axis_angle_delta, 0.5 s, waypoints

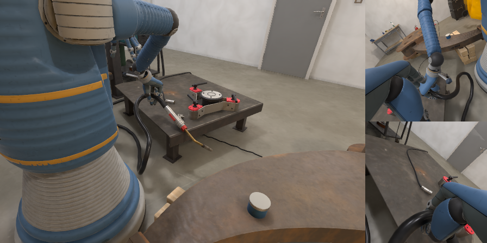R 672 199 125, 1 -5 -100, 98 20 0, 0, tips 26 64 196, 41 78 199, 9 76 197, -18 69 90. L 590 373 426, 0 -1 -100, -29 96 0, 154, tips 26 17 196, 37 -167 198, 7 -168 200, -22 -169 194. Camera -244 -802 744, 68 53 -50, 63 -77 4

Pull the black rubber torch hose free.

right position: 1.6 3.0 -5.0; rotation: 0.96 0.21 0.17 5.9; thumb: 0.4 2.6 -1.0; index: -0.4 -1.4 -0.6; middle: 0.0 -1.2 -0.7; ring: 0.0 0.0 0.1
left position: 0.0 0.0 0.0; rotation: 0.62 0.78 -0.12 0.1; thumb: 0.0 0.0 0.0; index: 0.0 0.0 0.0; middle: 0.0 0.0 0.0; ring: 0.0 0.0 0.0
